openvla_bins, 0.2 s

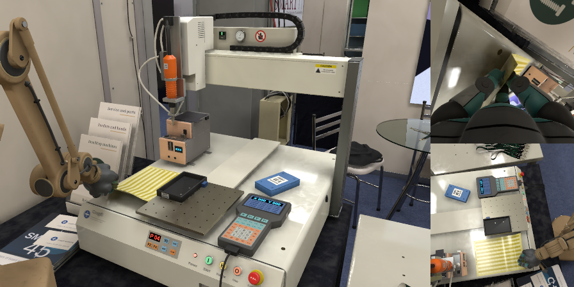R -358 145 1173, 17 40 90, 29 -89 34, 0, tips 0 -11 120, 8 5 119, -8 5 119. Camera 595, -1 -93 -36

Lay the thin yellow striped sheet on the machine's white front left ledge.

128 127 129 128 130 129 0 128 128 128 128 128 128 128 128 128
